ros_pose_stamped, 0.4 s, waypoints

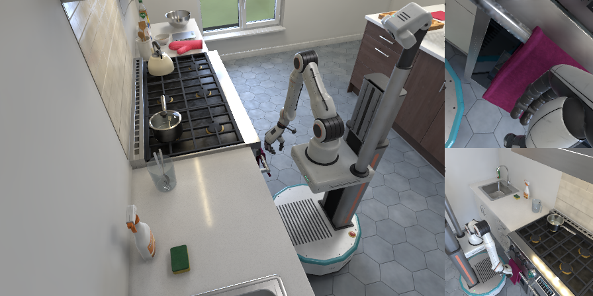R 146 -368 617, -28 0 -96, 96 0 -28, 27, tips 22 43 177, 30 91 178, 6 91 178, -18 91 173, -39 94 155. Camera 734 908 1962, -12 -72 -69, -97 22 -6
pose: {position: {x: 0.1464, y: -0.3680, z: 0.6170}, orientation: {x: -0.699, y: -0.701, z: 0.100, w: 0.098}}
gripper: {position: 0.0269}
thumb: {thumb_x: 0.0216, thumb_y: 0.0426, thumb_z: 0.1765}
index: {index_x: 0.0296, index_y: 0.0907, index_z: 0.1777}
middle: {middle_x: 0.0057, middle_y: 0.0908, middle_z: 0.1782}
ring: {ring_x: -0.0178, ring_y: 0.0906, ring_z: 0.1730}
little: {little_x: -0.0394, little_y: 0.0939, little_z: 0.1549}

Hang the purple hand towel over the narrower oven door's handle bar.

pose: {position: {x: 0.1259, y: -0.3684, z: 0.6795}, orientation: {x: -0.703, y: -0.703, z: 0.078, w: 0.077}}
gripper: {position: 0.0596}
thumb: {thumb_x: 0.0215, thumb_y: 0.0259, thumb_z: 0.1766}
index: {index_x: 0.0296, index_y: 0.1069, index_z: 0.1777}
middle: {middle_x: 0.0057, middle_y: 0.1066, middle_z: 0.1780}
ring: {ring_x: -0.0178, ring_y: 0.1079, ring_z: 0.1730}
little: {little_x: -0.0394, little_y: 0.1103, little_z: 0.1549}
